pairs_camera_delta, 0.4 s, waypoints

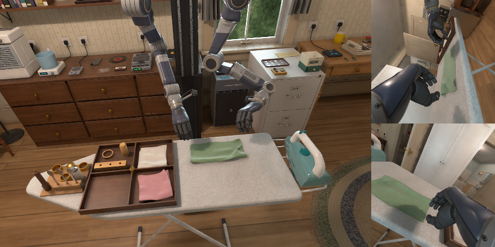R 17 56 1039, 29 91 30, 10 28 -95, 22, tips 15 28 124, 21 65 125, 4 66 125, -13 66 122, -28 68 109. L 276 29 1041, -8 99 -7, 88 11 47, 23, tips 15 -28 124, 21 -66 125, 4 -66 125, -13 -66 121, -28 -68 109. Base. Camera 1649, -5 -77 -64

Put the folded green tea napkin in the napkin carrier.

R: position x=-5 y=-18 z=-15 rotation rx=+11.5 ry=+2.1 rz=+0.3 grip=-1 thumb thumb_x=+0 thumb_y=+0 thumb_z=+0 middle middle_x=+0 middle_y=+0 middle_z=+0 ring ring_x=+0 ring_y=+0 ring_z=+0 little little_x=+0 little_y=+0 little_z=+0 | L: position x=-2 y=-16 z=-12 rotation rx=+0.0 ry=+0.0 rz=+0.1 grip=+1 thumb thumb_x=+0 thumb_y=+0 thumb_z=+0 index index_x=+0 index_y=+0 index_z=+0 middle middle_x=+0 middle_y=+0 middle_z=+0 ring ring_x=+0 ring_y=+0 ring_z=+0 little little_x=+0 little_y=-1 little_z=+0
